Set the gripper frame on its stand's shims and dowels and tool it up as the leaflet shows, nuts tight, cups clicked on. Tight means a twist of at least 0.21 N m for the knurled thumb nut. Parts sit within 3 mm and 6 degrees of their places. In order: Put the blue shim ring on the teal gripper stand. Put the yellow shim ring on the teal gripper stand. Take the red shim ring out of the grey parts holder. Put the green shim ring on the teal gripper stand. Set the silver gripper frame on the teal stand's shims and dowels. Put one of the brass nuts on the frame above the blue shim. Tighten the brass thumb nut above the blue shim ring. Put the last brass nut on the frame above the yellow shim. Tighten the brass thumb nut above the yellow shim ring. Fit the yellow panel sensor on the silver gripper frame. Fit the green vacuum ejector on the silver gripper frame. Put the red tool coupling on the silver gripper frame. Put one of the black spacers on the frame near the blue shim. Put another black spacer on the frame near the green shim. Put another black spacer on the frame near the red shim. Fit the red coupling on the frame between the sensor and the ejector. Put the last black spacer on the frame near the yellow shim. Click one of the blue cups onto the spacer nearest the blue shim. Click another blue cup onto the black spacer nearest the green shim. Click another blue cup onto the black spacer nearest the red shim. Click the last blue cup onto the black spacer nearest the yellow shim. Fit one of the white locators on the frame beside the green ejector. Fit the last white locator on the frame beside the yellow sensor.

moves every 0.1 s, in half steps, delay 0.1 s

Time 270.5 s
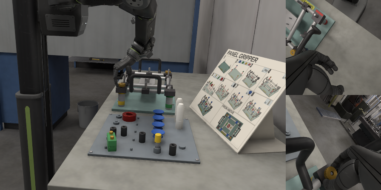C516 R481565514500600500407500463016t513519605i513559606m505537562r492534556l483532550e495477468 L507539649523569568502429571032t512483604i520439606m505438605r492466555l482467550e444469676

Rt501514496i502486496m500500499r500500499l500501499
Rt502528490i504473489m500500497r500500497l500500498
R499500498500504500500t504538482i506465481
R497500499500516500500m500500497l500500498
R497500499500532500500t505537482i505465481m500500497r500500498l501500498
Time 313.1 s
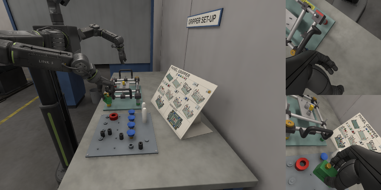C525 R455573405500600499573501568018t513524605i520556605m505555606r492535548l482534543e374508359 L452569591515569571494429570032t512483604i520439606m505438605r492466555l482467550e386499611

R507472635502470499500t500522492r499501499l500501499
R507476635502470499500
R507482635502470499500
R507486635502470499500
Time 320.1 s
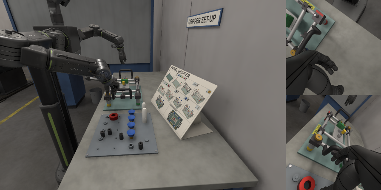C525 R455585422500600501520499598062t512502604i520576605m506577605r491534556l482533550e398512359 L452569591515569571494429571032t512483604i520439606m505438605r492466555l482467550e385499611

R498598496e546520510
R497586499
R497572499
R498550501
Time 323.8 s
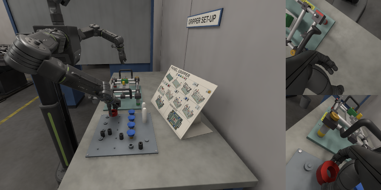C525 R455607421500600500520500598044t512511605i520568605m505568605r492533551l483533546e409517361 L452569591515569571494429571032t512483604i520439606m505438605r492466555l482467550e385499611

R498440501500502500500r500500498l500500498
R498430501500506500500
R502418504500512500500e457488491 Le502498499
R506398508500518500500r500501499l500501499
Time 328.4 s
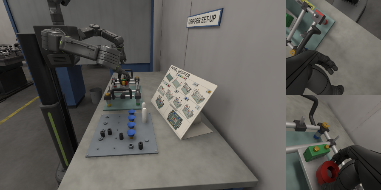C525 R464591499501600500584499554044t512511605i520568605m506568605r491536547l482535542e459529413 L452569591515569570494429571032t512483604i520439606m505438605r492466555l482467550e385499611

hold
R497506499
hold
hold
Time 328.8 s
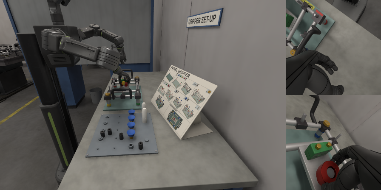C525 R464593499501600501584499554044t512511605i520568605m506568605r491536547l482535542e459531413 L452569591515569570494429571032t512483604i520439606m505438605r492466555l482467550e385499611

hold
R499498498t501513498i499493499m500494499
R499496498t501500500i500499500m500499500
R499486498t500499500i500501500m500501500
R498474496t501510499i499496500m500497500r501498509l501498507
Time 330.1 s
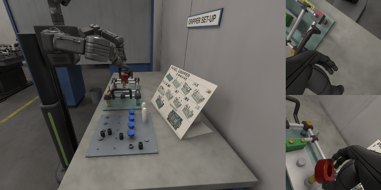C525 R469573477501600501586499550040t511515604i522570605m504565605r492534549l482534544e449516390 L452569591515569570494429571032t512483604i520439606m505438605r492466555l482467550e385499611

R530486360498508501500t505537486i496475494m501484494l500501499
R531492362498508501500t506534488i496476495m500485495l500501499
R531500364498508501500t506532490i495478496m500486496r500501499
R531506364500506500500t506530491i496479496m500487496
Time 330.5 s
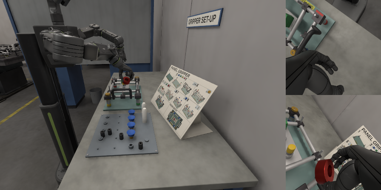C525 R474571456501600500588499547040t510515604i522570605m505565605r492535548l482535543e435514375 L452569591515569570494429571032t512483604i520439606m505438605r492466555l482467550e385499611

R531510362500506500500
R531514362500508500500t506529491m501488496r499501499
R532518361498508501500t504526492
R532522361498508501500t505523494i497480498m500501501
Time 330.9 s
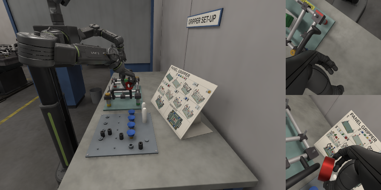C525 R481574429500600500590500543033t511517604i521572605m505553601r491536547l482535543e412514362 L452569591515569570494429571032t512483604i520439606m505438605r492466555l482467550e385499611

R531524364498506501500t505522494m500502501
R530528366499506498500t505521495
R529530367499508498500t505520495i497477497
R529534369499508498500t505525493i498472495m500496499
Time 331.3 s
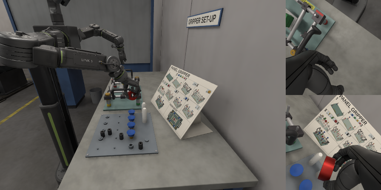C525 R486578408500600500592500540034t512517604i520573605m505555602r491536547l482535543e405513360 L452569591515569571494429571032t512483604i520439606m505438605r492466555l482467550e385499611

R529540369498508501500t505527492i498472495
R528544371498506501500t504529491i498472495m500495499
R527552374497506499500t504528492m500498500
R527558379499506498500t505526492i497476496m499500500
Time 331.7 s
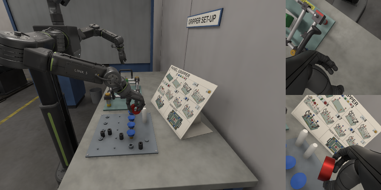C525 R491586386499600501593500536032t511517604i521573605m505551601r491536547l482535543e403513360 L452569591515569571494429571032t512483604i520439606m505438605r492466555l482467550e385499611

R523564389497508499500t506524494i497477497m500502501
R521566405t506522495i497478497m500503501
R515566430497506499500t505520495i498479497
R509562457e550516515
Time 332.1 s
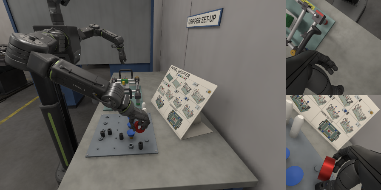C525 R496599365500600500595500532034t512516605i520573605m505553602r491536547l482535543e412516362 L452569591515569571494429571032t512483604i520439606m505438605r492466555l482467550e385499611

R504548479m500501500
R501530493i498475496
R497514499t504522494
Rt504523494i497474496m500499500
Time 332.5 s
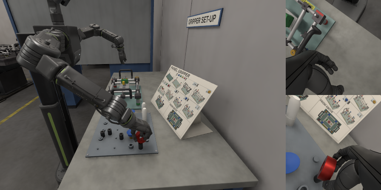C525 R497605362500600500595500531034t512516604i521573605m505554602r491536547l482535543e416518364 L452569591515569571494429571032t512483604i520439606m505438605r492466555l482467550e385499611

R496502502t503525493m500498499
hold
hold
R496492502i498475496
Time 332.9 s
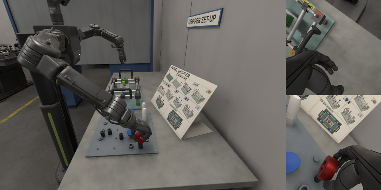C525 R497605362500600500595500531033t512517604i520573605m505552602r491536547l482535543e416518364 L452569591515569571494429571032t512483604i520439606m505438605r492466555l482467550e385499611

R496480502
R496458502500502500500
R496436502t504518496i498481498
R490412498t502506499i499493500
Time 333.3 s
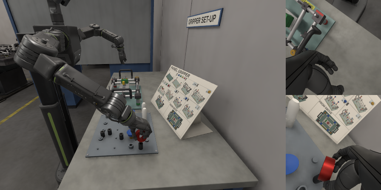C525 R497600362500600500595500531033t511517604i521573605m505552601r491536547l482535543e413516362 L452569591515569571494429570032t512483604i520439606m505438605r492466555l482467550e385499611

R482394493500504500500t501499500i500501500m500501500
R467382484500506500500t500499500i500501500m500502500
R452378475500506500500t500499500i500502500m500503500
R435384467501506502500t500498500i500502500m500504501
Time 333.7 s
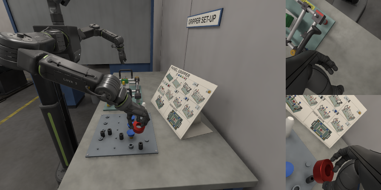C525 R493583361500600499596500528036t512515604i521574605m505553601r491536547l482535543e404514360 L452569591515569571494429571032t512483604i520439606m505438605r492466555l482467550e385499611

R423396460501506502500t501495500i499502500m500511502r500500501l500500502e409502492
R414414455501506502500t501496500i499500500m500511503r500498505l500498504
R411434452i499498500m500509502r500499504l501497504
R420464457503504501500i500496500m500505502r500498506l501498504
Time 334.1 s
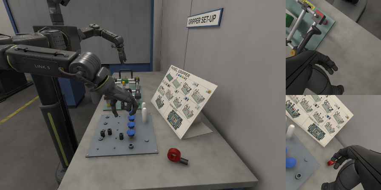C525 R481566353500600499597500525046t512511604i520576605m505564604r491535550l481534545e388514358 L452569591515569571494429571032t512483604i520439606m505438605r492466555l482467550e385499611

R432490465i500496500l500500502
R455508476i500495500r500499504l500500502
R475516487500502500500i500495500m500501500
R489512496l501500501
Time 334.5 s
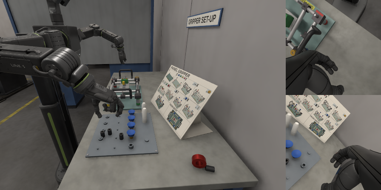C525 R470565347500600500597500523045t512511604i520570605m505567605r491533555l482533549e377515359 L452569591515569571494429571032t512483604i520439606m505438605r492466555l482467550e386499611

R494506501l501500501
hold
hold
hold
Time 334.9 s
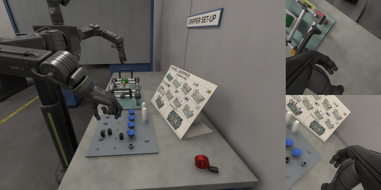C525 R469566347500600500597500522045t512510604i520568605m505568605r491533556l482533550e376515359 L452569591515569571494429571032t512483604i520439606m505438605r492466555l482467550e386499611

R498498501
hold
R499498503
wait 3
R496490506500494500500t500503500i500497500m500497500
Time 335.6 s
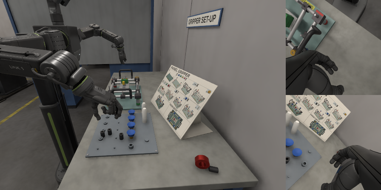C525 R469566347500600500597500522045t512510604i520568605m505568605r491533556l482533550e376514359 L452569591515569571494429571032t512483604i520439606m505438605r492466555l482467550e386499611

R494484511500490500500t500505500i500495500m500495500
R490482526500482500500i500495500m500495500
R485486544500476500500t500505500i500495500m500495500
R479500562500466500500t500501500i500499500m500499500
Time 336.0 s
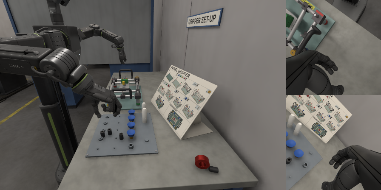C525 R469564349500600500596500527037t512514604i520564605m505564605r491533556l482533550e376514359 L452569591515569571494429571032t512483604i520439606m505438605r492466555l482467550e386499611

R475512572500460500500t501510498i499495499m500495499r500501499l500500499e490510502
R475526577500458500500t500501500i500499500m500499500r500501500l500500501e488516503
R475536577500456500500t500507499i500495499m500496499r500500499l500501500
R474546575503456501500t500497501i500501501m500501501r500500501l500500501
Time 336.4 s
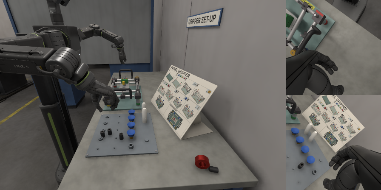C525 R465565360500600499588500548026t513521604i520559605m505559605r491534555l482533549e373516359 L452569591515569571494429571032t512483604i520439606m505438605r492466555l482467550e386499611

R474550570503456501500i500501500m500501500
R476556565502456499500
R479560562500456500500
R481566556500456500500
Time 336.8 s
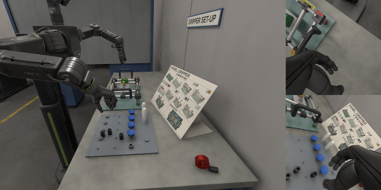C525 R461575374500600500570500571029t513518605i520560605m505560605r491534556l482533550e374518359 L452569591515569571494429571032t512483604i520439606m505438605r492466555l482467550e386499611

R481570552500456500500
R484574542500458500500
R486576537500458500500
R489578529500458500500
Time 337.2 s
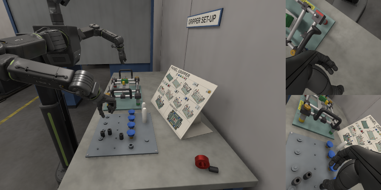C525 R458586382500600500552500586030t513518605i520560605m505560605r491534556l482533550e379518359 L452569591515569571494429571032t512483604i520439606m505438605r492466555l482467550e386499611

R490576522500458500500
R493568514500464500500e570490500
R495556509500472500500e571484501
R497542503500482500500
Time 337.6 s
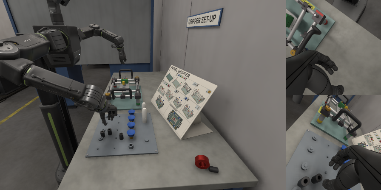C525 R457600386500600500529500596030t513518605i520560605m505560605r491534556l482533550e390519358 L452569591515569571494429571032t512483604i520439606m505438605r492466555l482467550e386499611

R496526502500490500500
R498512501
hold
hold
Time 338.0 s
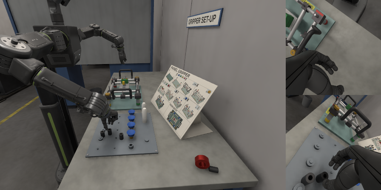C525 R457606386500600500521500598030t513518605i520560605m505560605r491534556l482533550e397517359 L452569591515569571494429571032t512483604i520439606m505438605r492466555l482467550e385499611

hold
R498506501
R499514498
R499524498
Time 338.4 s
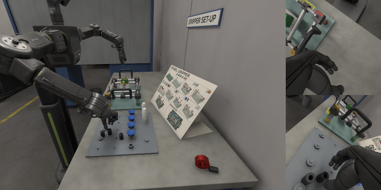C525 R457607387500600500521500598030t513518605i520560605m505560605r491534556l482533550e398517359 L452569591515569571494429571032t512483604i520439606m505438605r492466555l482467550e385499611

R499528498
R498526501
R498522501t500503500i500498500m500498500
R498516501t500506500i500496500m500496500
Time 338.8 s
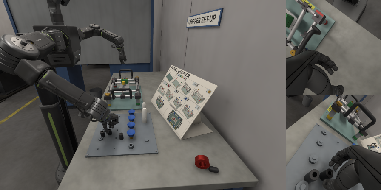C525 R457611386500600500521500598030t513518605i520560605m505560605r491534556l482533550e401517359 L452569591515569571494429571032t512483604i520439606m505438605r492466555l482467550e385499611

Ri500496500m500496500
Rt500505500i500496500m500496500
Rt500504500i500496500m500496500
Rt500504500i500496500m500496500
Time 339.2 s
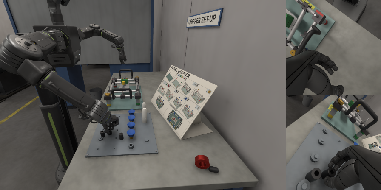C525 R457613386500600500521500598019t513524605i520556605m505556605r491534556l482533550e403517360 L452569591515569571494429571032t512483604i520439606m505438605r492466555l482467550e385499611

Rt499505500i500495500m500496500
Rt499500500i499500500m500496500
Ri500501500m500498500
R496490502t501506498i500497499m500499499r500500499l500500499
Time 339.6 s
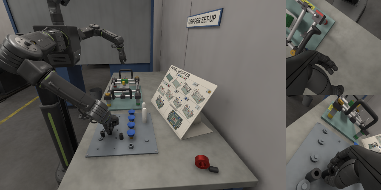C525 R457613386500600500521500598015t512525605i520554606m505552605r491534556l482533550e403517360 L452569591515569571494429571032t512483604i520439606m505438605r492466555l482467550e385499611

R496478502t501512497i500494499m500498499r500500497l501500498
R497456503t501508498i500496499m500499499
R499436507t501507498i499496499m500498499l501500498
R502414519t501507498i499495499m500497499r500500498l501500498
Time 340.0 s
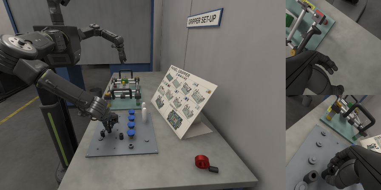C525 R457609387500600500521500598013t512528604i521554606m505552605r491534554l482533549e400517359 L452569591515569571494429571032t512483604i520439606m505438605r492466555l482467550e385499611

R506400532t501508498r500500498
R511394554t502509497i499494498m500496498r500500498l500500498
R515394574t502510497i499493498r500500498l500500498
R519404592t502511497m500495498r500500498
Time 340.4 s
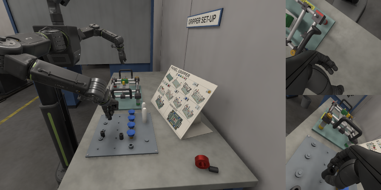C525 R459592393500600500521500598012t513528604i520553606m505552605r492534551l482533546e392516358 L452569591515569571494429570032t512483604i520439606m505438605r492466555l482467550e386499611

R521414607m500496499r500500498l500501498
R522428615r500501498
R525438620
R525448625
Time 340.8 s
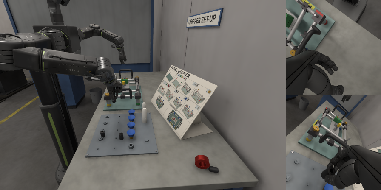C525 R463576414500600499521501598012t513528604i521553606m505551605r492534549l482534544e397514359 L452569591515569571494429571032t512483604i520439606m505438605r492466555l482467550e386499611

R525454627i498493498r500501498l500501499
R526462628
R527468630
R526474633
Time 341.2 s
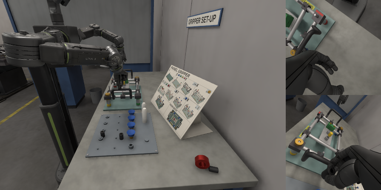C525 R468569436499600499521501598012t513528604i520553606m505551605r492535547l482535543e413513362 L452569591515569571494429570032t512483604i520439606m505438605r492466555l482467550e385499611

R527478635e616488554
R527482635e615486567
R527486635e614482579
R527492635
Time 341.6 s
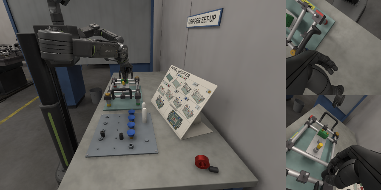C525 R473566456499600499521501598012t513528604i520553606m505551605r492535547l482535543e428511370 L452569591515569571494429571032t512483604i520439606m505438605r492466555l482467550e386498611

R527494635
R529500634
R529504634
R528508632e578498621
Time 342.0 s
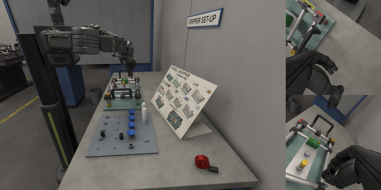C525 R478566483499600499521501598012t513528604i520553606m505551605r492535547l482535543e450509391 L452569591515569571494429571032t512483604i520439606m505438605r492466555l482467550e385499611

R528512632e567502621
R528518632e557506628
R526524628e546512628
R524532618
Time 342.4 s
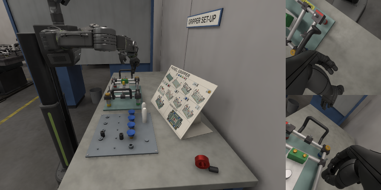C525 R483569506499600499521501598012t513528604i520553606m505551605r492535547l482535543e461510413 L452569591515569571494429571032t512483604i520439606m505438605r492466555l482467550e385499611

R522534604
R517540578
R513542553
R508536527
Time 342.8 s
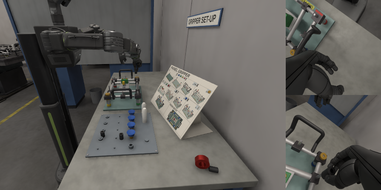C525 R486574521499600499521501598012t513528604i520553606m505551605r492535547l482535543e464513426 L452569591515569570494429571032t512483604i520439606m505438605r492466555l482467550e385499611

R504526509
hold
hold
hold
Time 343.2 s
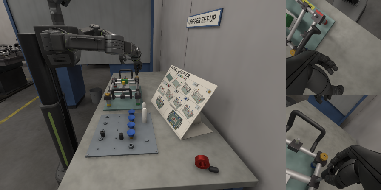C525 R487579523500600500521500598012t513528604i520553606m505551605r492535547l482535543e464517431 L452569591515569570494429571032t512483604i520439606m505438605r492466555l482467550e385499611

hold
hold
R498500496
R499500494
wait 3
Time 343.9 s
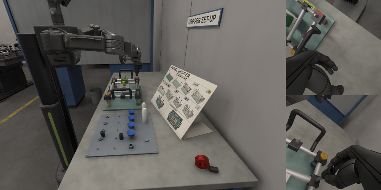C525 R487579523500600500521500598012t513528604i520553606m505551605r492535547l482535543e464517430 L452569591515569570494429571032t512483604i520439606m505438605r492466555l482467550e385499611

hold
R498504495505500502500
R500510491509500505500
R500516491510500507500
R499518494509500505500
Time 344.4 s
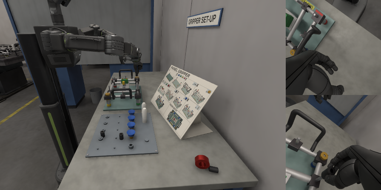C525 R487580523499600502521498598012t513528604i520553606m505551605r492535547l482535543e464518429 L452569591515569570494429571032t512483604i520439606m505438605r492466555l482467550e385499611

R498524496
R498530496
R498536496e499520512
R497540497e499518512
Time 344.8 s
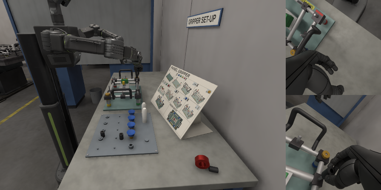C525 R488584522496600506521495598012t513528604i520553606m505551605r492535547l482535543e463522428 L452569591515569570494429571032t512483604i520439606m505438605r492466555l482467550e385499611

R497536497
R497530497t501510497i499492497r500501500
R497518497
hold
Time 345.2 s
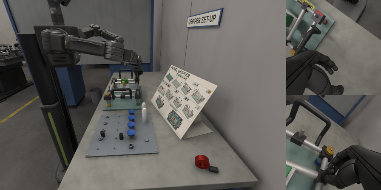C525 R488591522496600506521495598012t513528604i520553605m505551605r492536547l482535543e463525429 L452569591515569570494429571032t512483604i520439606m505438605r492466555l482467550e385499611

hold
hold
R497496497t502507498i499494498m500497499
R498494496t501502500i500498500m500499500
R498486496t500499500i500501500m500501500
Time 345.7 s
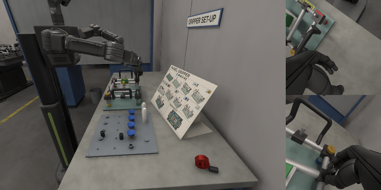C525 R488591522497600506521495598012t513528604i520553605m505552605r492536547l482535543e463526430 L452569591515569570494429571032t512483604i520439606m505438605r492466555l482467550e385499611

R497474497t500499500i500501500m500501500
R497458493t500498500i500502500m500502500
R496448482t500498500i500502500m500502500
R494444457t500494500i500505500m500506500r500499501l500500501
